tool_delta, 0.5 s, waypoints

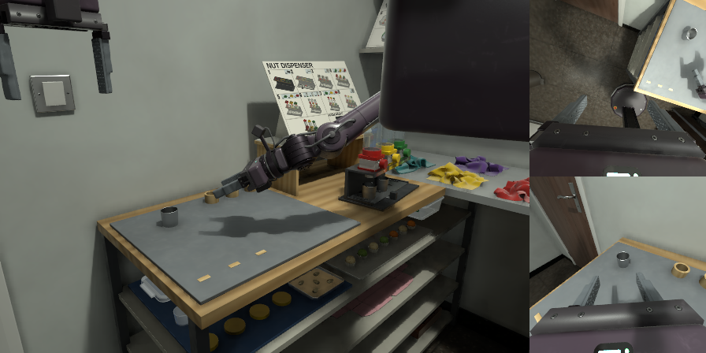R -106 286 834, -88 45 14, 15 0 99, 66. L -268 24 489, 0 100 0, 57 0 82, 110. Base. Camera 411, 0 30 96, 100 1 0

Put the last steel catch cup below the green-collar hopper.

R537521620511499494500 L500500500
